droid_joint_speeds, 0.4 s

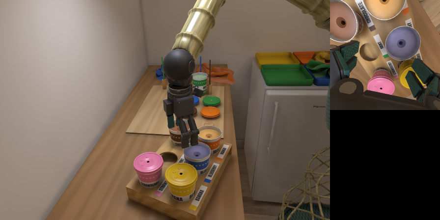R joints 125 -5 51 91 -48 -56 38, 679 226 981, 0 0 -100, -53 85 0, 106. Torso joints 635. Camera 555 854 1438, 23 -84 -49, -97 -22 -8

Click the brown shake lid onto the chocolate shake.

[0.07, 0.34, -0.12, 0.29, -0.12, 0.08, -0.22, 0.04, -0.002]
